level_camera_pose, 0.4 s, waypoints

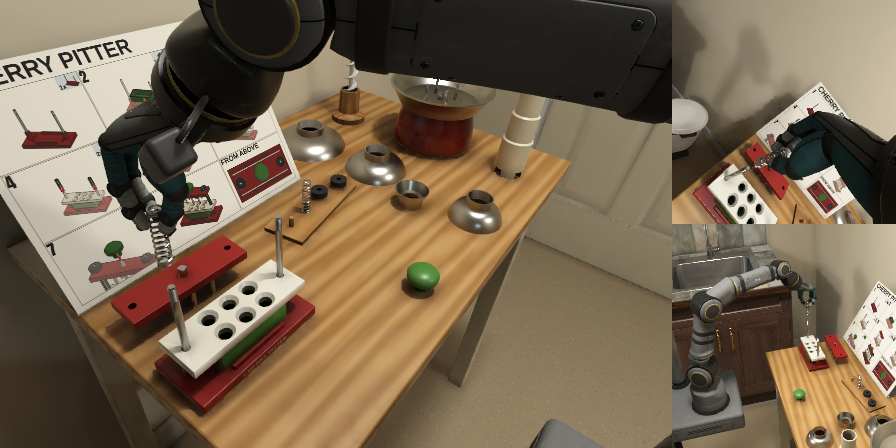R -132 227 286, -5 100 2, -87 -5 48, 6, tips 13 29 104, 20 48 105, 6 48 105. Base. Camera 456, 3 62 78, 100 -5 0
R467557322495600502413495548006t500500500i500500500m500500500 B500500500

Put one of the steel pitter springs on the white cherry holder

R467559321496600504413495548000t500512496i498493497m499494497
